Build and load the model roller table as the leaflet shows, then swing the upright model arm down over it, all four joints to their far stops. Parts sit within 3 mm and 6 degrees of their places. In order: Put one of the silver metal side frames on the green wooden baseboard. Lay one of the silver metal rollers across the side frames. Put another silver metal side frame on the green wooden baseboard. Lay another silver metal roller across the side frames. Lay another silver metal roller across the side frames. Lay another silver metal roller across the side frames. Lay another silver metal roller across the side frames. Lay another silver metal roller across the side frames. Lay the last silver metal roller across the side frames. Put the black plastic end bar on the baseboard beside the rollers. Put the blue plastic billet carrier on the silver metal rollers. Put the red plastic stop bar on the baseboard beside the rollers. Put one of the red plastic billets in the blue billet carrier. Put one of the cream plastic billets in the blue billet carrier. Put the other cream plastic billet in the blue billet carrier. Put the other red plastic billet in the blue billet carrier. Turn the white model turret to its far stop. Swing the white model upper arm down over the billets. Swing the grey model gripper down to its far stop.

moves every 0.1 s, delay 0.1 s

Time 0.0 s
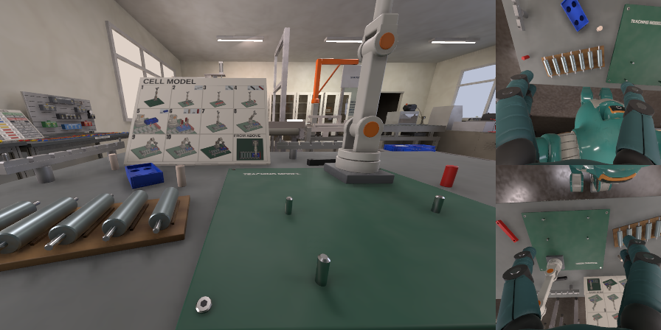C515 R522460277500600500400500498126t500425646i512574647m488574647e584437300 L447454302500600500600500503126t500575645i512426647m488426647e387431276 E498515

hold
R500497500 L500496499
R500489499501500500500e499490498 L500488499501500500500e501489498
R500480498e500481496 L500479499e501480496
R500476498e501476494 L500475499e501476496
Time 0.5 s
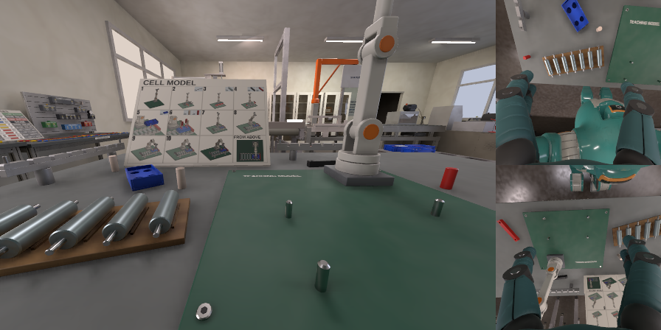C515 R522459276500600501400500498126t500425646i512574647m488574647e583438299 L447453301500600501600500503126t500575645i512426647m488426647e387432275 E498515

R500479500e502478494 L500480499e501478497
R500485502e503483495 L500487501e500482497
R500495502499500500500 L500496503499500500500
L500502502
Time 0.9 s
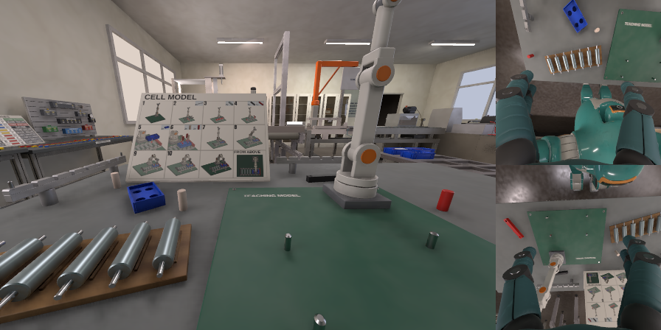C515 R522461275500600501400500497126t500425646i512574647m488574647e584439295 L447456300500600501600500503126t500575645i512426647m488426647e387433272 E498515

R500501501
hold
hold
R506501511t500503500i500497500m500497500e511500496 L487499512t500497500i500503500m500503500e496499495
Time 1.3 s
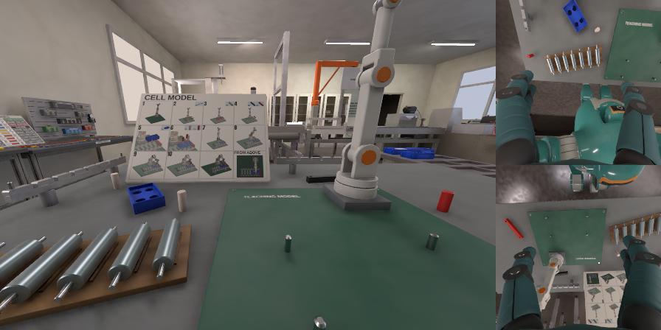C515 R522461276500600500400500498126t500425646i512574647m488574647e585439295 L447456300500600500600500503126t500575645i512426647m488426647e387433272 E498515

R514503523t500512500i500489500m500489500e523502491 L474501526t500488500i500512500m500512500e493499491
R527506531i500488500m500488500e537505484 L463505536500500501500t500488500i500512500m500512500e492501491
R540510533t500510499i500489499m500489499e546508476 L458509541t500490500i500511500m500511500e493501493
R549516524t500507499i500490499m500490499e555503463 L456513543500500501500t500493500i500511500m500511500e495497492
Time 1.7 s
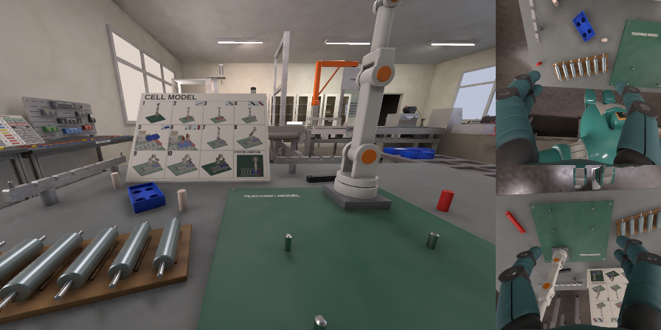C515 R531463286500600500400500498110t500436646i512563647m488563647e594440292 L435457312500600500600500503109t500564646i512438647m488438647e385433270 E498515

R553522512t500506500i500489500m500489500e558497449 L455519543t500494500i500511500m500511500e498495494
R555523501t500506500i500488500m500488500e555499442 L456525541501500502500t500494500i500511500m500511500e499501499
R556522494t500506500i500487500m500487500e547506441 L459531540t500494500i500511500m500511500
R557524492t500507500i500488500m500488500 L464538538501500502500t500493500i500511500m500511500
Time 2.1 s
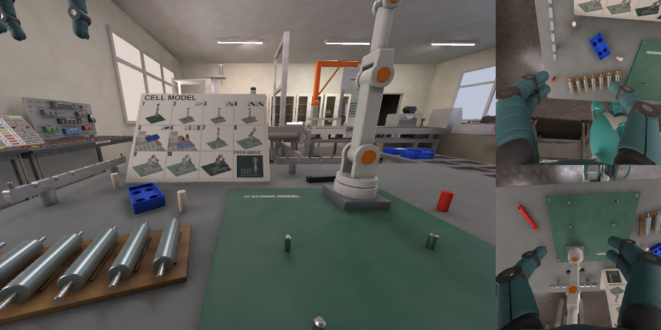C515 R557474289500600500400500498086t500445646i512548647m488548647e622442265 L414468332499600499600501503087t500556646i512451647m488451647e384434269 E498515

R557525492t500508500i500488500m500488500 L468543535t500492500i500511500m500511500
R557525492t500509500i500488500m500488500 L470546531501500502500t500491500i500512500m500512500
R556524492t500509500i500488500m500488500 L472549527t500491500i500512500m500512500
R553524492t500509500i500488500m500488500 L475554525501500502500t500491500i500512500m500512500
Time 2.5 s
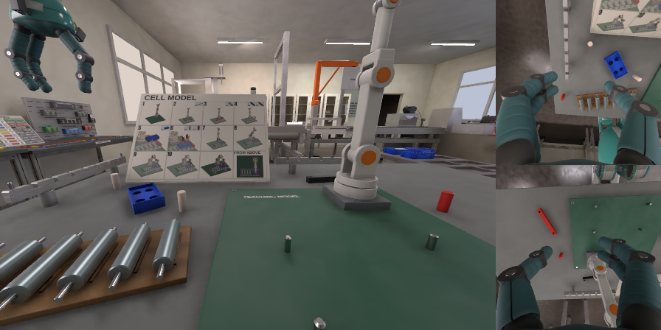C515 R578484286500600500400500498066t500453646i512535647m488535647e632443242 L402485344497600499600503503067t500547646i512463647m488463647e384440273 E498515

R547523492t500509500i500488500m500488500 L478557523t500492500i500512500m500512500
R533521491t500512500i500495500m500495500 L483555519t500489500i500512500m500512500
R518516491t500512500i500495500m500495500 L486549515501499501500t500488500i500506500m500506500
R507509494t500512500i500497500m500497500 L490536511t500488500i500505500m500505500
